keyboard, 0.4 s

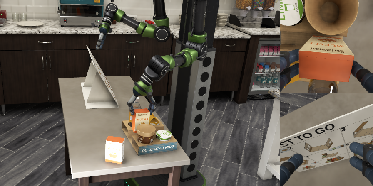R -220 509 1932, -27 95 -15, 0 15 99, 68, tips 0 -43 146, 12 42 146, -12 42 146. L 47 658 1360, 0 100 0, -94 0 -33, 65, tips 0 40 145, 12 -42 147, -12 -42 147. Base. Camera 811, 2 38 92, 100 -6 0

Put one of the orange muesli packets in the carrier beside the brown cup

L> f39 w1 x15
